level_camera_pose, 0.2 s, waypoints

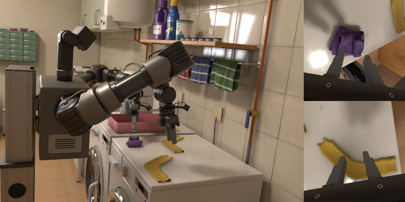R 121 393 1248, 24 97 9, 37 0 -93, 36. L -59 444 1546, 7 82 -57, 1 -57 -82, 40. Base. Camera 1375, 2 18 98, 100 -8 0
R530598562524597509537500407036 L485611636507582443501443418040 B500500500

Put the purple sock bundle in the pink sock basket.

L485611636507582444501443418040
